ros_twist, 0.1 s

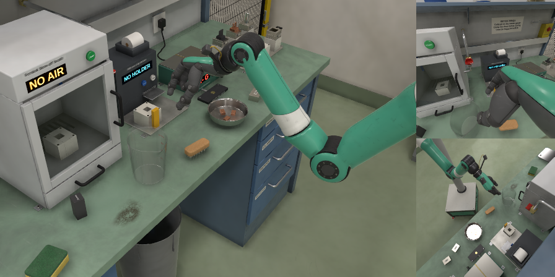R 461 570 269, -14 54 -83, 97 24 0, 35, tips 21 20 153, 21 96 155, 8 54 93. Camera -631 689 973, 77 -15 -61, -17 -99 4

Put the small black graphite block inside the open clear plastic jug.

twist: {linear: {x: -0.144, y: 0.209, z: -0.071}, angular: {x: -0.01, y: 0.00, z: 0.15}}
gripper: {position: 0.035}
thumb: {thumb_x: 0.000, thumb_y: 0.000, thumb_z: 0.000}
index: {index_x: 0.000, index_y: 0.000, index_z: 0.000}
middle: {middle_x: 0.000, middle_y: 0.000, middle_z: 0.000}
